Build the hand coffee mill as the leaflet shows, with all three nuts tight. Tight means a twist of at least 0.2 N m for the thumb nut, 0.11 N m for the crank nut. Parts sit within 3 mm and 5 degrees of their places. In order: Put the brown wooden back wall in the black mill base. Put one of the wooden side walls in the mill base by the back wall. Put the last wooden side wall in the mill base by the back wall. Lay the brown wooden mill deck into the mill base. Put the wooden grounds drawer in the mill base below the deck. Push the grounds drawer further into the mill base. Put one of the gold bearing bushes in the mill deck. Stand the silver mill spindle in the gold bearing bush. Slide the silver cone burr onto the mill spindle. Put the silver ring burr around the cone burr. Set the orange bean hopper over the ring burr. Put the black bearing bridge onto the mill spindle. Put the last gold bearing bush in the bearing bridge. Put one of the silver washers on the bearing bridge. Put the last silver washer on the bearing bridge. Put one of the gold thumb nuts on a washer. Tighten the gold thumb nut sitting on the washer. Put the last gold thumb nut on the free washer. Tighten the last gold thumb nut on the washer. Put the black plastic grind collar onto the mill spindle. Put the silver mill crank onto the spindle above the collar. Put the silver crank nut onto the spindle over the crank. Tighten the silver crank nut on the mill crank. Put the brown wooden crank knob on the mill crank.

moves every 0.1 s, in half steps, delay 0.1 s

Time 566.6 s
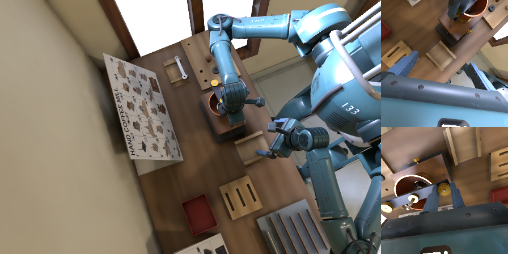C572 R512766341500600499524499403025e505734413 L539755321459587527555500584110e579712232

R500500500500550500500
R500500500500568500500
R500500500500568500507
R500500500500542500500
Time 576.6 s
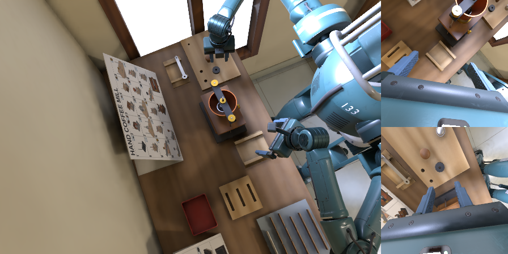C572 R503778408501600500600499507044e544723470 L539755321459587527555500584110e579712232

R489550520500464500500
R489552518500468500500
R491554512500472500497
R493558504500474500500
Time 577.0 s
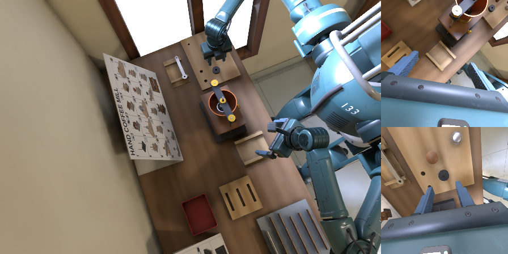C572 R501789412502600500595498532048e546724471 L539755321459587527555500584110e579712232

R496558500500478500507
R497548499500486500500
R499538498
R502528499
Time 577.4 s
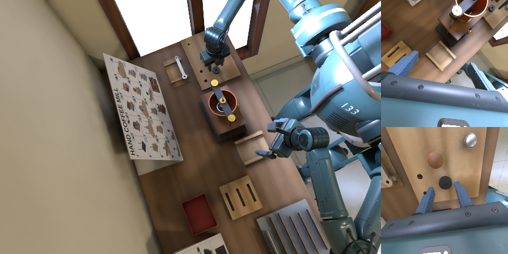C572 R500800412502600500589498545045e544726469 L539755321459587527555500584110e579712232

R503524501
R500518500
R500512500
hold
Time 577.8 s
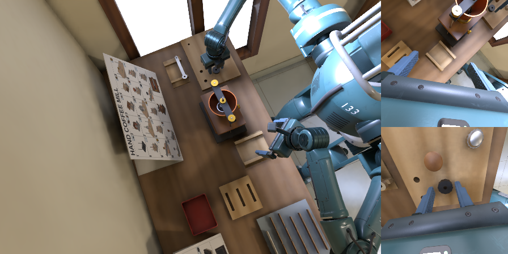C572 R500805412502600500590498545045e543727469 L539755321459587527555500584110e579712232

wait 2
R500500500
R500502500498498501503
R500504500
R503506501501500502493
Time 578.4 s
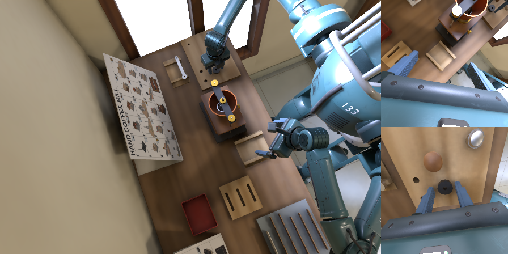C572 R500806412502600500589498545048e543727469 L539755321459587527555500584110e579712232

R503506501
R502506499
hold
R500502500
